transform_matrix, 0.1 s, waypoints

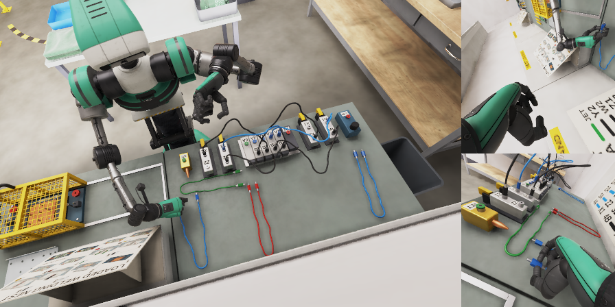R 566 -25 33, -26 2 -97, 10 100 0, 2, tips 18 35 106, 18 58 108, 7 44 63, -10 42 56, -22 41 51. L 526 233 470, 97 0 -26, 0 100 0, 11, tips 17 -28 106, 17 -66 108, 6 -43 74, -10 -40 65, -21 -40 59. Base. Camera 908 199 992, -45 7 -89, 33 94 -9
right matrix: -0.961 0.100 -0.257 0.566 0.097 0.995 0.023 -0.025 0.258 -0.003 -0.966 0.033; gripper: 0.002; thumb: 0.018 0.035 0.106; index: 0.018 0.058 0.108; middle: 0.007 0.044 0.063; ring: -0.010 0.042 0.056; little: -0.022 0.041 0.051
left matrix: -0.257 0.000 0.966 0.526 -0.002 1.000 0.000 0.233 -0.966 -0.002 -0.257 0.470; gripper: 0.011; thumb: 0.017 -0.028 0.106; index: 0.017 -0.066 0.108; middle: 0.006 -0.043 0.074; ring: -0.010 -0.040 0.065; little: -0.021 -0.040 0.059
base: 0.000 0.000 0.000

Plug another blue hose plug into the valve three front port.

right matrix: -0.961 0.103 -0.256 0.568 0.099 0.995 0.029 -0.017 0.258 0.003 -0.966 0.033; gripper: 0.000; thumb: 0.020 0.049 0.097; index: 0.022 0.043 0.098; middle: 0.007 0.045 0.063; ring: -0.010 0.041 0.058; little: -0.021 0.041 0.052
left matrix: -0.257 -0.008 0.966 0.526 -0.005 1.000 0.008 0.233 -0.966 -0.003 -0.257 0.470; gripper: 0.012; thumb: 0.018 -0.028 0.106; index: 0.018 -0.067 0.108; middle: 0.006 -0.043 0.075; ring: -0.010 -0.041 0.065
base: 0.000 -0.004 -0.001
